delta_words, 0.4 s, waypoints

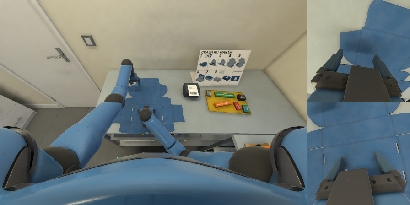R -53 726 383, -3 81 58, 100 0 4, 94. L -174 687 602, 6 100 0, 100 -6 4, 94. Base. Head 0 58. Camera 747, 0 85 53, 100 0 0

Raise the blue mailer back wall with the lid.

R right 1 down 14 tipnear 1 ccw 1 L left 26 down 29 near 2 cw 1 B500500500
